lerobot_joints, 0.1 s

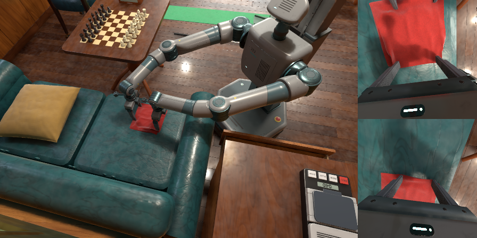R joints 81 24 -86 44 -96 83 65, 798 -306 464, 0 0 -100, -71 -71 0, 100. L joints 85 -12 -100 43 97 -76 8, 693 -164 472, -2 -9 -100, -73 -68 7, 125. Torso joints 317. Camera 885 471 1604, -22 -44 -87, -85 52 -5
{"right_j1.pos": 80.5, "right_j2.pos": 24.3, "right_j3.pos": -86.3, "right_j4.pos": 43.8, "right_j5.pos": -96.1, "right_j6.pos": 83.4, "right_j7.pos": 64.7, "right_grip.pos": 78, "left_j1.pos": 84.9, "left_j2.pos": -12.3, "left_j3.pos": -100.3, "left_j4.pos": 43.2, "left_j5.pos": 96.9, "left_j6.pos": -76.0, "left_j7.pos": 7.9, "left_grip.pos": 97, "t1.pos": 316.9}

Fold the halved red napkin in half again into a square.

{"right_j1.pos": 80.3, "right_j2.pos": 24.4, "right_j3.pos": -86.3, "right_j4.pos": 44.0, "right_j5.pos": -96.2, "right_j6.pos": 82.9, "right_j7.pos": 64.8, "right_grip.pos": 78, "left_j1.pos": 84.7, "left_j2.pos": -12.2, "left_j3.pos": -100.0, "left_j4.pos": 42.0, "left_j5.pos": 97.0, "left_j6.pos": -76.2, "left_j7.pos": 6.7, "left_grip.pos": 97, "t1.pos": 316.7}
